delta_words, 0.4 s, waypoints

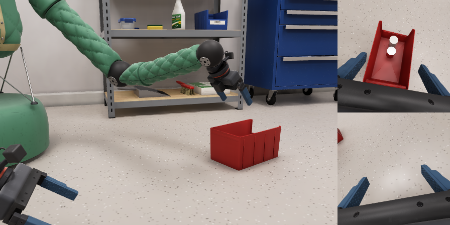R -199 309 523, 81 55 19, 14 13 -98, 110. L 239 187 1070, 51 78 36, 58 -1 -81, 110. Camera 426, 0 21 98, 100 1 0

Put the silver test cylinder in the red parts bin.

done
